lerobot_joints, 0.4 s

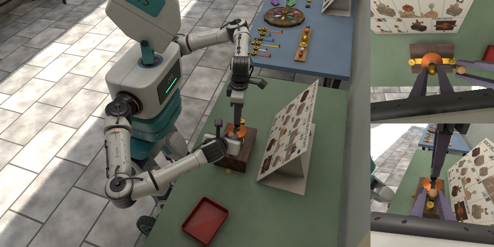R joints 80 60 -78 110 -53 55 -52, 429 -76 201, 0 82 -57, 100 0 0, 29. L joints 108 14 -89 89 108 -95 -95, 430 10 221, 0 0 -100, 15 -99 0, 26. Torso joints 326. Base. Camera 650 -856 1093, -33 62 -71, 92 39 -8
{"right_j1.pos": 79.7, "right_j2.pos": 60.4, "right_j3.pos": -77.6, "right_j4.pos": 110.2, "right_j5.pos": -52.9, "right_j6.pos": 55.3, "right_j7.pos": -52.2, "right_grip.pos": 23, "left_j1.pos": 108.0, "left_j2.pos": 13.6, "left_j3.pos": -89.1, "left_j4.pos": 88.9, "left_j5.pos": 107.5, "left_j6.pos": -95.5, "left_j7.pos": -95.0, "left_grip.pos": 21, "t1.pos": 326.3, "forward.pos": 0.0, "left.pos": 0.0, "turn_left.pos": 0.0}

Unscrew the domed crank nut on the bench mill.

{"right_j1.pos": 79.8, "right_j2.pos": 60.4, "right_j3.pos": -77.6, "right_j4.pos": 110.2, "right_j5.pos": -52.9, "right_j6.pos": 55.3, "right_j7.pos": -52.1, "right_grip.pos": 23, "left_j1.pos": 111.8, "left_j2.pos": 13.5, "left_j3.pos": -93.5, "left_j4.pos": 88.9, "left_j5.pos": 111.1, "left_j6.pos": -92.1, "left_j7.pos": -40.9, "left_grip.pos": 12, "t1.pos": 325.9, "forward.pos": 0.0, "left.pos": 0.0, "turn_left.pos": 0.0}
